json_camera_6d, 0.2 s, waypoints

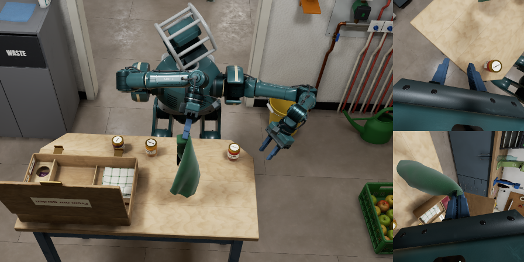R -40 17 1618, -24 97 4, 5 6 -100, 2. L 278 87 1788, -49 74 46, -48 -67 56, 40. Base. Camera 1586, 3 -66 -75
{"right": {"position": [-0.040, 0.017, 1.618], "rotation": [0.970, 0.235, 0.058, 0.046, 0.055, -0.997], "gripper": 0.002}, "left": {"position": [0.278, 0.087, 1.788], "rotation": [-0.724, -0.056, -0.688, -0.483, -0.670, 0.564], "gripper": 0.040}, "base": [0.000, 0.000, 0.000]}

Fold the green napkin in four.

{"right": {"position": [-0.041, -0.007, 1.600], "rotation": [0.951, 0.247, 0.184, 0.187, 0.009, -0.982], "gripper": 0.000}, "left": {"position": [0.278, 0.087, 1.788], "rotation": [-0.724, -0.056, -0.688, -0.483, -0.670, 0.563], "gripper": 0.040}, "base": [0.000, 0.000, 0.000]}
